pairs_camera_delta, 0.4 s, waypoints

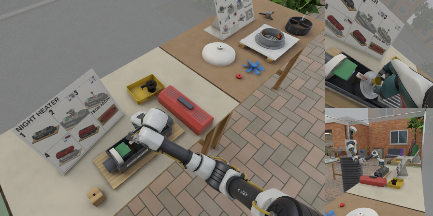R -101 104 913, 1 60 80, -65 -61 46, 11, tips 16 29 124, 16 65 126, 6 44 64, -10 41 57, -21 41 52. Base. Camera 931, -1 -60 -80

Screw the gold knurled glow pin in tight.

position x=+0 y=+1 z=+1 rotation rx=+0.9 ry=+31.1 rz=+41.3 grip=-11 thumb thumb_x=+3 thumb_y=+18 thumb_z=-5 index index_x=+3 index_y=-21 index_z=-7 middle middle_x=+0 middle_y=+0 middle_z=-1 ring ring_x=+0 ring_y=+1 ring_z=-1 little little_x=+0 little_y=+0 little_z=-1 | base forward=+0 left=+0 turn_left=+0.0
